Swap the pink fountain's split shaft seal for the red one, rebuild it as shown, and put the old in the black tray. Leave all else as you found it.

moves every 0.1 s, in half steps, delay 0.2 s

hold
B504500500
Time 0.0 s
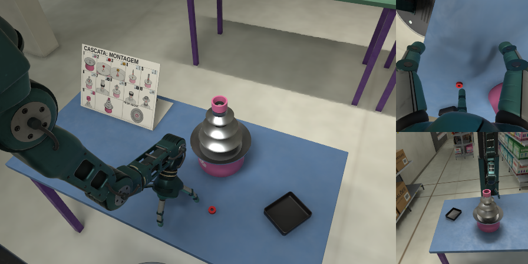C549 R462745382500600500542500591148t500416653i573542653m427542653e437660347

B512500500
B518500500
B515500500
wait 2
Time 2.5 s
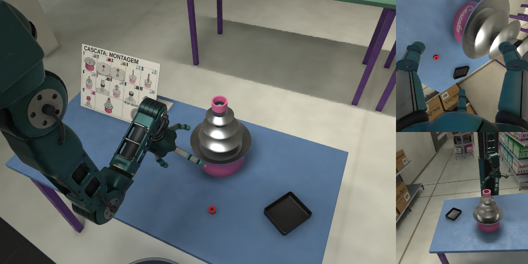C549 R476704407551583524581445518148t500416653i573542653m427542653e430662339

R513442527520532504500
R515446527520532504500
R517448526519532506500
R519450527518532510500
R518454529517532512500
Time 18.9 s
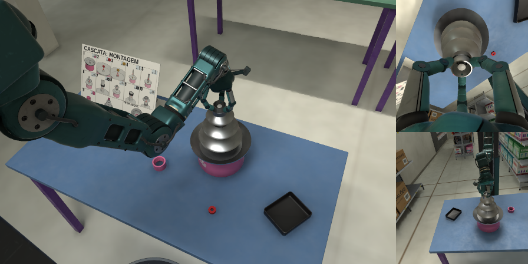C549 R506687440500600499483499401036t500473651i522513651m477513651e462646374

R499496498499386502500
R501496498499388502500
R501496498499388502500
R499496498499394502500
R501498498500402500500t500524488i472483482m529482482
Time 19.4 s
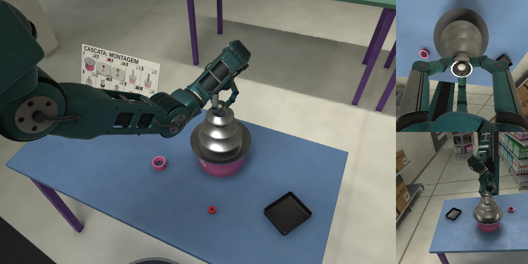C549 R507687440501600499576499435036t500473651i522513651m477513651e473634381

R499496498499430502500t500512495i485491493m515491493
R499496498499466502500t500499500i499500500m500500501
R501496498498490499500i501500500m499500500
Rt500499500i501501500m499501500
R501498498500522500500t500499500i501501500m499501500
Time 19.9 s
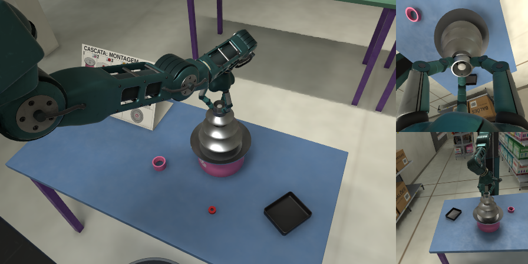C549 R506687440500600500600500501038t500473651i523513651m476514651e480616392

R501498498500558500500t500497500i502501500m498501500
R501500498500584500500t500494500i506503500m495503500
R500500500500598500500t500493500m494503500
R500500500500608500500t500496500
R498502499502612501500i502501501m497502501
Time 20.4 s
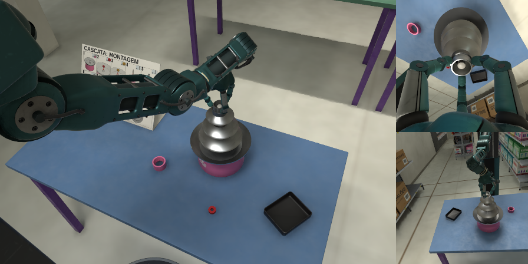C549 R507686440501600499594499466046t500468652i527515652m474515652e477626386

R497502497502612501500
R496500499500612500500t500500501
R498500499500612500500t500502501i497499500m503498500
R500500500501612498500t500508501i493496500m508495500
R499500502501600498500t500509500
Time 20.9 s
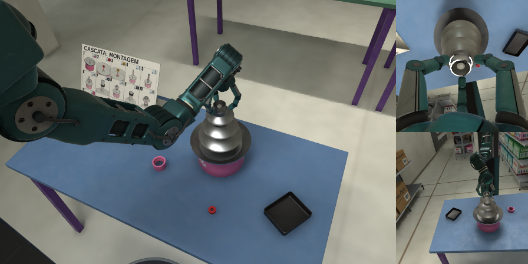C549 R507686439500600499520499402056t500464652i531518653m468518653e466642376

R498500501501560498500t500509497i489494496m511494496
R498500501500522500500t500501500i498499500m501500500
Rt500503499i498499499m503498499
Rt500515495i485491494m516491494
R501500498t500525489i472484484m529483484
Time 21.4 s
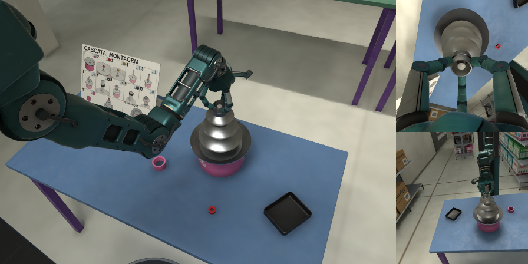C549 R506687439500600500453500412040t500471652i524514652m476514652e459647374

Rt500530485i466480478m535480477
R501502498i467481478
hold
Rt500528486
Ri468481479
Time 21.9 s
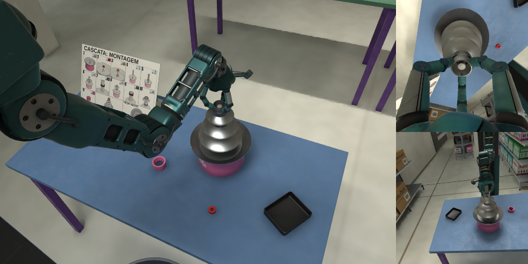C549 R506687440500600500453499412036t500473652i522513651m477513652e459647374

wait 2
R501502498500470500500
R499502498498426499500
R499502498498398499500
R501502496499388502500
R501502496499386502500
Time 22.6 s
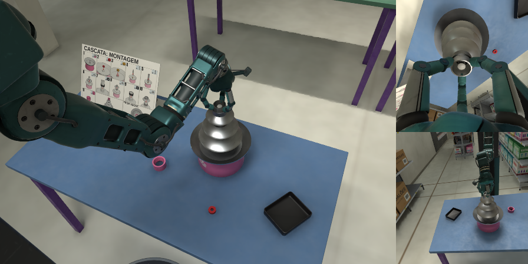C549 R506687439500600499476499403036t500473652i522513651m477513652e461646374

R501502496500386500500
R501502496499388502500
R501502496499388502500
R501502496499392502500
R501502496498400501500
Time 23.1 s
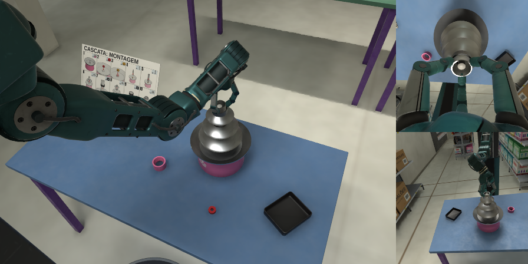C549 R507687440501600500571499430036t500473652i522513651m477513652e473635380

R501502496498416501500t500519492i478487488m523486488
R499502496498450499500t500505498i494497498m506497498
R499502496498482499500t500499500i501500500m499500500
Rt500498500m499501500
R501502496500510500500t500498500i501500500m499501500
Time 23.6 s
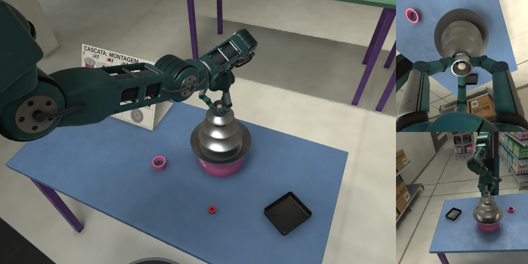C549 R506686440501600501600499500037t500473652i523513652m477513652e480617391

R501502498500544500500t500498500i501500500m498501500
R500502500500578500500t500493500i506503500m494503500
R500500500500598500500t500493500i507504500m494504500
R501500498500606500500t500495500
R499500498500610500500t500499500i503502500
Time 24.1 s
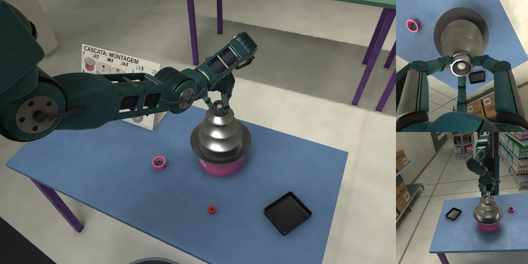C549 R507687439501600500596499471045t500468652i526515652m474515652e477625387

R498500499500612500500
R498500501502612501500
R498500501502612501500t500501500i499499500m501500500
R498500499500612500500t500507500i494497500m506497500
R498500499501608498500t500512500i490494500m510494500
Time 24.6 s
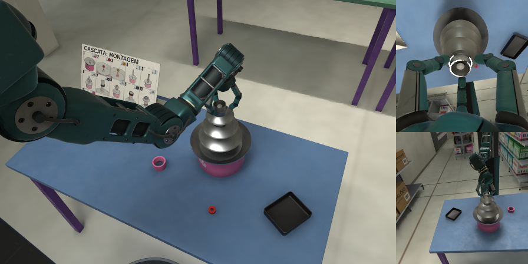C549 R507687439500600499526499403056t500464652i532518652m469518652e467642376

R498500501501572498500t500508500i493496500m506496500
R498500501500530500500t500504498i493496498m506496498
R500502500498506499500t500513493i484491491m517490491
Rt500523488i473484483m527484483
R501498498500496500500t500526487i470483481m530482480
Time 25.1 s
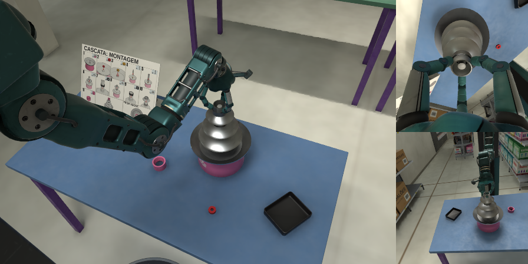C549 R506687440499600500454500411041t500471653i524514652m475514652e459647374

R501498498500464500500t500524488m530483481
R501498498498420499500i472484482
R501498498500394500500
R501498498500386500500
R501498496500386500500
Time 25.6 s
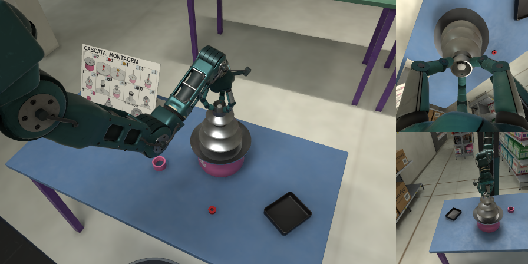C549 R506687440500600499479499402037t500473651i522513651m477513651e461646374

R501498496499386502500
R501498496499388502500
R501498496499388502500
R501498496499392502500
R501500496499400502500
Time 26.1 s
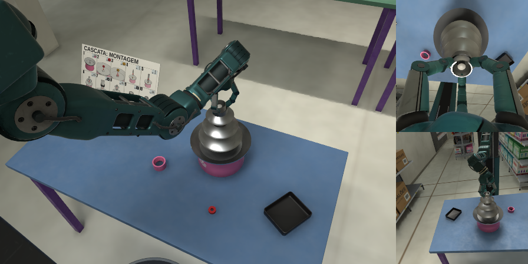C549 R507687440502600499574498432036t500473651i522513650m477513651e473635381

R501498496499422502500t500514495i483490492m517490492
R499498496498458501500t500501500i498499500m502499500
R499498496498486499500t500499500i501500500m499500500
Rt500499500i501500500m499501500
R501500498500516500500t500499499i501500499m499501499
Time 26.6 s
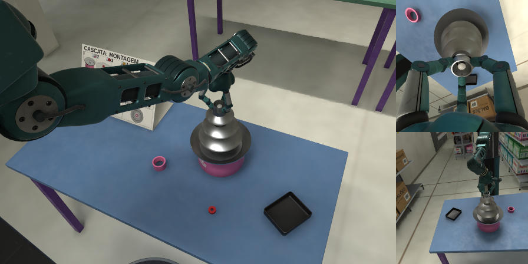C549 R507687440501600501600499500038t500472651i523513651m477513651e480616391

R501500498499552502500t500498500i501501500m498501500
R501500498500582500500t500497499i502501499m497502500
R500500500500600500500t500497500i502501500
R500500500500608500500
R498500499500612500500i502501500m498501500
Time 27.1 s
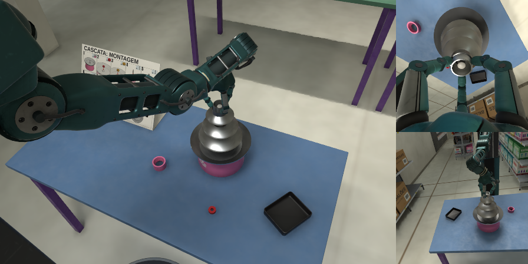C549 R507687439501600500595499468044t500468651i526515651m475515651e477626386

R496500499500612500500t500499501i503502501m497502501
R498500499502612501500t500499501
R498500499500612500500i500500501m500500501
R498500499500612500500t500506501i494497501m506497501
R498500501501604498500t500505501i497498501m503498501
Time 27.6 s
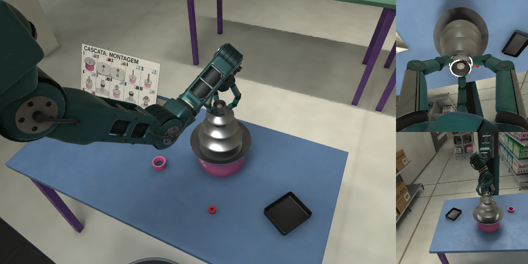C549 R507687439500600499522499402051t500466652i529517651m471517652e466642376

R499500502501564498500t500507498i491495497m509495497
R499500502501524498500t500516493i480489490m520488490
Rt500525488i470482481m531482481
Rt500525488i471483482m532482480
hold
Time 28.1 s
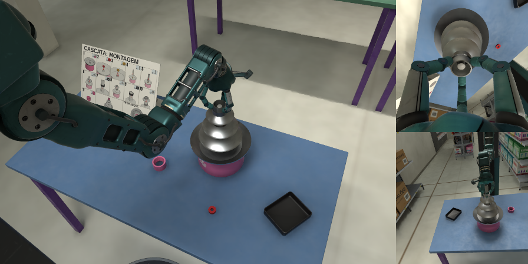C549 R506687439500600500453500412039t500471651i523513651m476514651e459647374

hold
R501498498498454499500
R501498498498408501500
R501498498499388502500
R501500498502386501500
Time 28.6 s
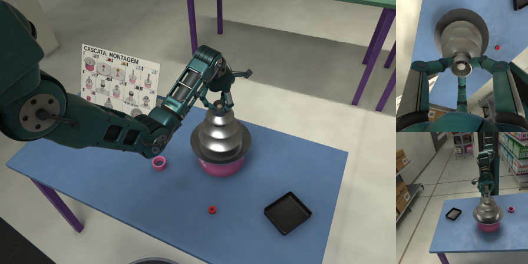C549 R506687439500600499464499407037t500473651i522513650m477513651e460647374

R501500498500386500500
R499498498499386502500
R499500496499388502500
R501500496499390502500
R499500496498392501500
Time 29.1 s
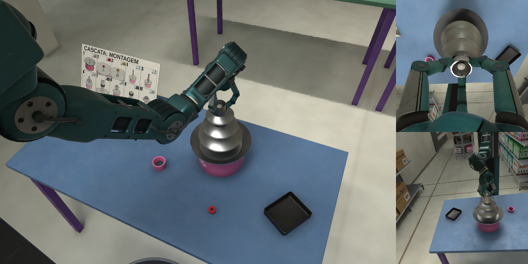C549 R507687440501600499562499422037t500473651i522513650m477513651e471637379

R499500496498400501500t500522490i474485485m527484484
R499498496498430501500t500510496i487493494m513492494
R499498496498468501500t500499500i499500500m500500501
Rt500499500i501500500m499500500
R499498496500500500500t500498500i501501500m499501500
